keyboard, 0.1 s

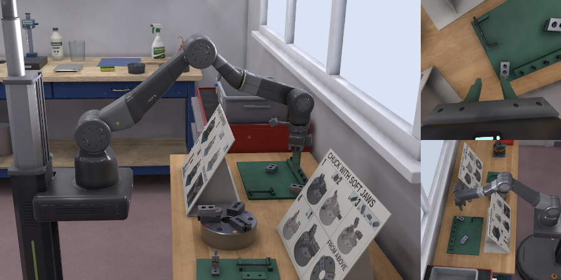R 301 673 1647, 0 100 -1, 28 1 96, 42. Base. Camera 805, 0 33 94, 100 -1 0

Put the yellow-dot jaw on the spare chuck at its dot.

> d7 f18 w13 e1
